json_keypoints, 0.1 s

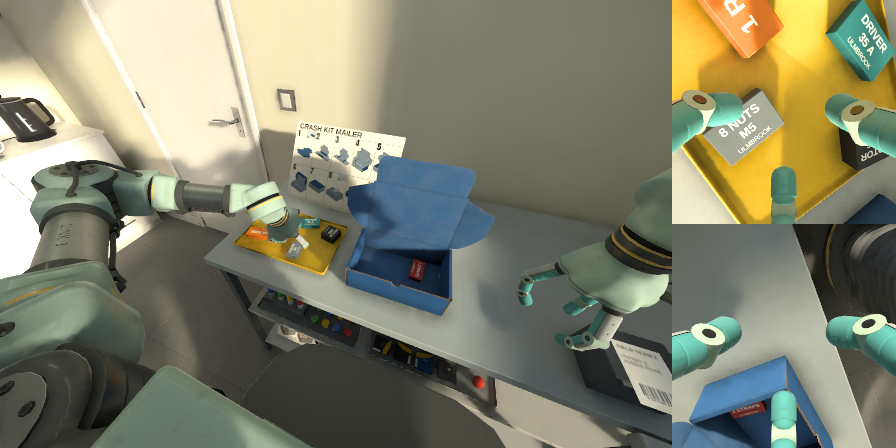R 403 -234 1049, 0 0 -100, -61 80 0, 59, tips 0 -38 147, 33 19 147, -32 19 147. L 507 338 918, 46 7 -89, 88 13 47, 58, tips 0 37 147, 32 -18 146, -32 -19 147. Base. Head 22 42. Camera 103 32 1411, 68 28 -67, 38 -92 0
{"right": {"points": [403.6, -234.3, 1169.2, 427.4, -265.3, 1049.0, 379.5, -202.3, 1049.3], "thumb": [0.0, -37.8, 146.6], "index": [32.6, 18.7, 146.9], "middle": [-32.5, 18.6, 146.9]}, "left": {"points": [451.7, 329.2, 1023.7, 541.0, 343.1, 935.6, 472.8, 332.7, 899.4], "thumb": [0.0, 36.8, 146.6], "index": [32.3, -18.1, 146.3], "middle": [-31.9, -18.7, 146.9]}, "base": [0.0, 0.0, 0.000], "head": [0.392, 0.733]}

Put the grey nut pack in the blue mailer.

{"right": {"points": [403.5, -234.1, 1169.1, 427.4, -265.1, 1048.9, 379.4, -202.1, 1049.3], "index": [32.3, 19.2, 146.8], "middle": [-32.2, 19.3, 146.9]}, "left": {"points": [450.4, 331.8, 992.6, 539.6, 345.6, 904.5, 471.7, 335.3, 868.4], "thumb": [0.0, 36.9, 146.6], "index": [31.6, -17.9, 146.7], "middle": [-31.6, -18.6, 146.8]}, "base": [0.2, -0.1, 0.000]}
